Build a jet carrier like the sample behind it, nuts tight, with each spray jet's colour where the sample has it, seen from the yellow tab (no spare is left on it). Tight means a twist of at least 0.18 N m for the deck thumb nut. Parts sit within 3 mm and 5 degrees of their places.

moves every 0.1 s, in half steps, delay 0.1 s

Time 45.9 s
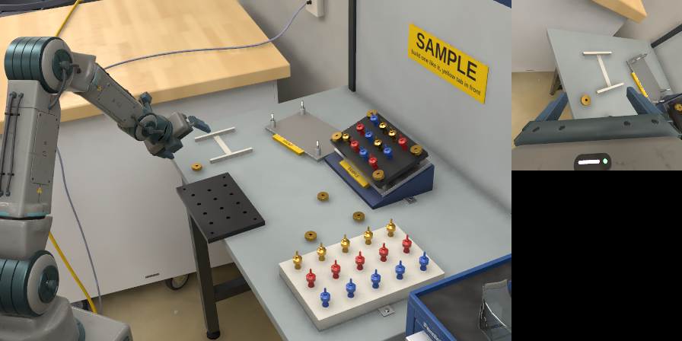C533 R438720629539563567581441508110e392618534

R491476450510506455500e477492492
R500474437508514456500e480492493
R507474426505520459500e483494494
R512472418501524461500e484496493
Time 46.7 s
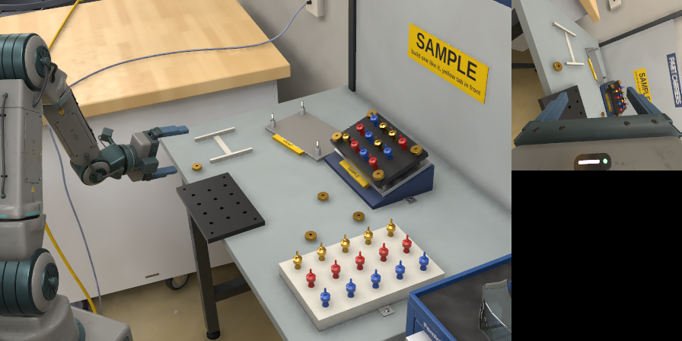C533 R438709601578523559532405495110e385615530

R504470425492520471500e490498497
R502470435494518474500e493498499
R500474446495516478500e494500500
R498478458495512483500e494500500
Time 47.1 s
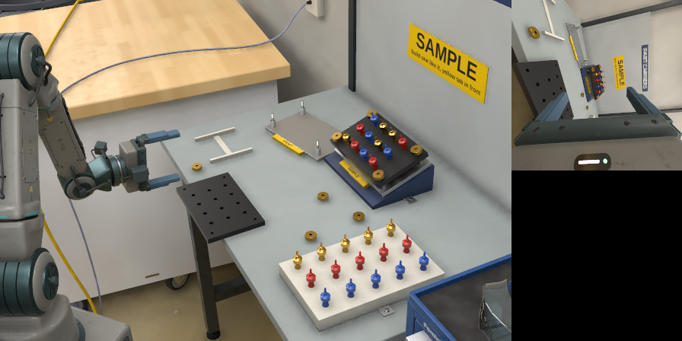C533 R438702585588508546510401498110e383614529

R499484470495508487500e496500500
R500490483497504493500
R501496493
R501500497502502499500
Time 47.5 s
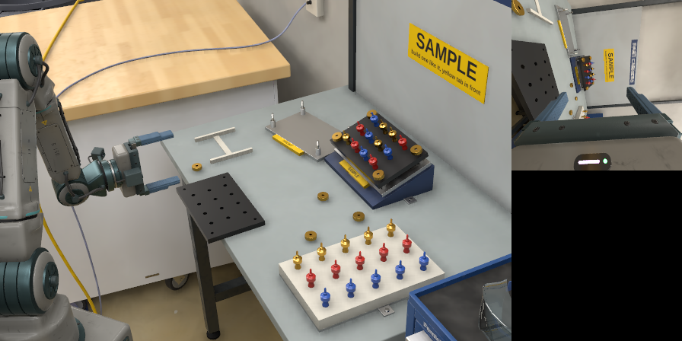C533 R438698578591501541500400500110e382613529

hold
hold
R500516500500500500460
R502538499500500500460
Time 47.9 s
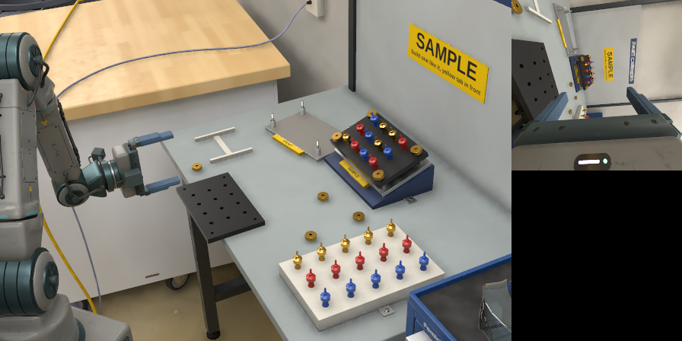C533 R438698578592500540500400500110e382614529

R501570502500500500460
R500592500500500500473
R500608500
R502614499e509606596
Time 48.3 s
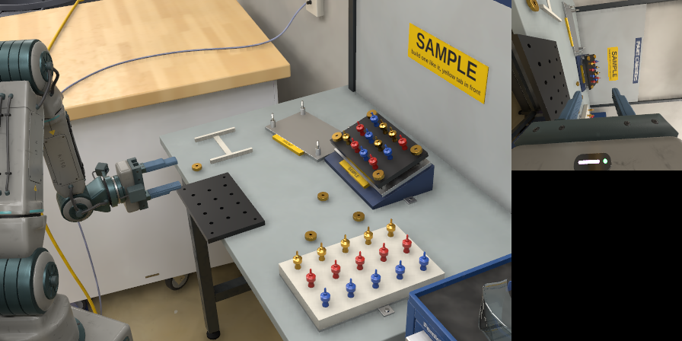C533 R438708578592500540500400499056e382624542

R502612499e510610584
R502602499e508602568
R500576500498500501500e504578546
R500550500e502552527
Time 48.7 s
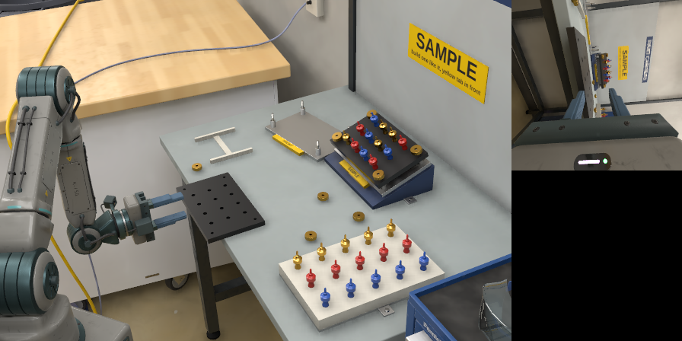C533 R438734578591500540500400500044e384646560

R499524498
R499510498
hold
R500500500
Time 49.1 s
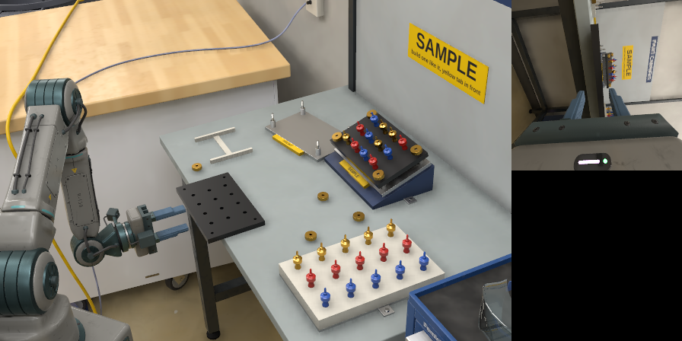C533 R438741578591500540500400500044e384653564

R501498502
R507494508
R517490515
R527490519
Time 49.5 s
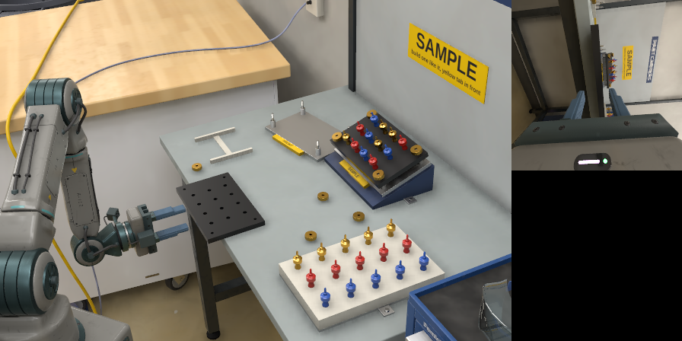C533 R439740579591500541500400500044e384652563

R535494518
R535498516
R528500510
R516500507
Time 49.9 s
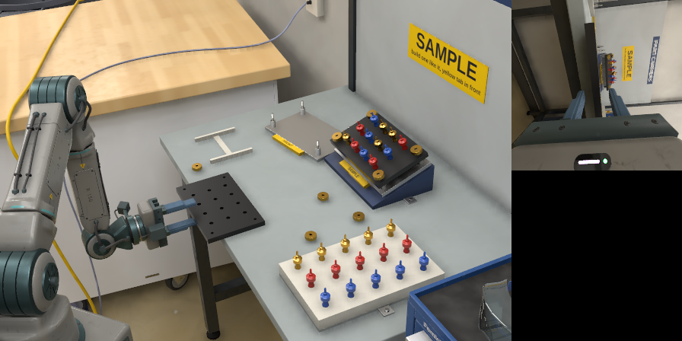C533 R445739582592500540500400500044e387651562

hold
hold
R499500498500500500460
R500500500500500500460
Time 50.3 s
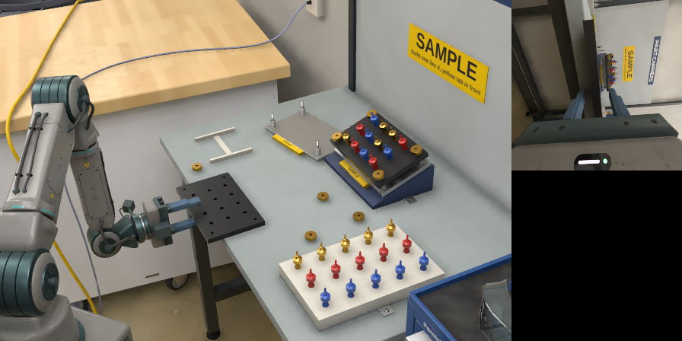C533 R447739583591500540500400500044e388651562

R500500500500500500460
hold
hold
hold
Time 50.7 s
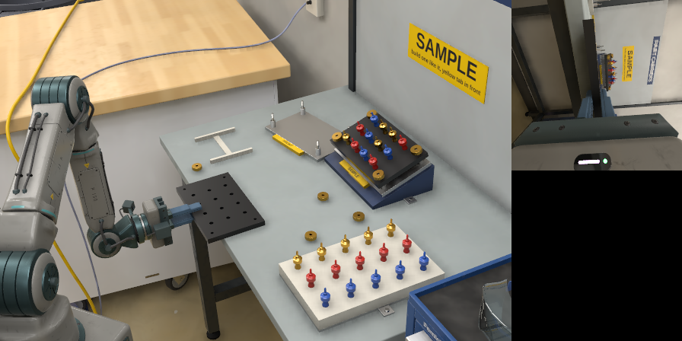C533 R447739583592500540499400500012e388651563

R498480501
R498456505501498502500
R497422514502496499500
R498404527502494495500e496420448
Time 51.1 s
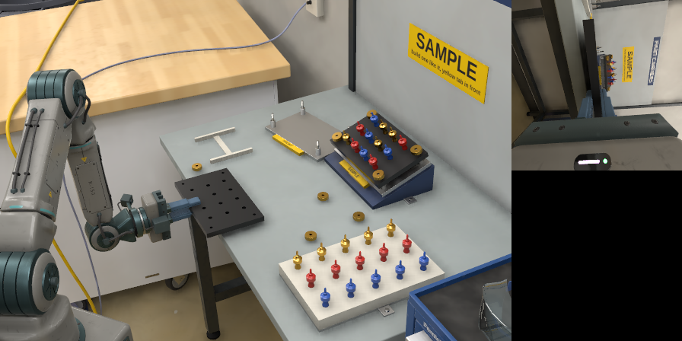C533 R447734584591502541502400501013e388646560

R498400544502494495500
R498408559502494495500
R493420574502492495500
R491430579501492497500
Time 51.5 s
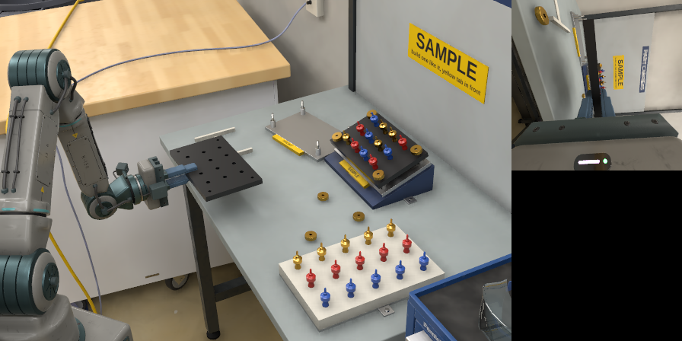C533 R446715594589501545500400501013e386630548

R495452567501494497500
R495472547503496497500
R497490525
R499494509501498497500
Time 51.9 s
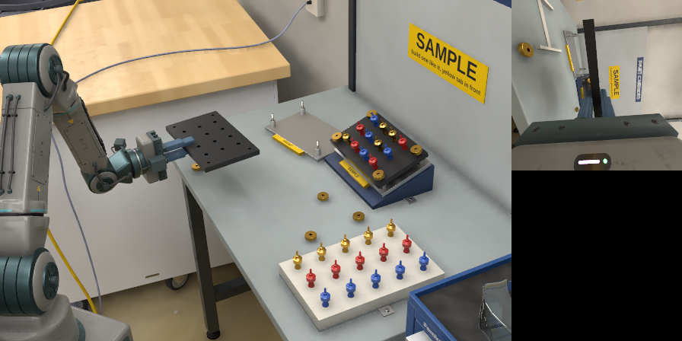C533 R445707606588500548500400500013e385625544

hold
hold
hold
B505500498
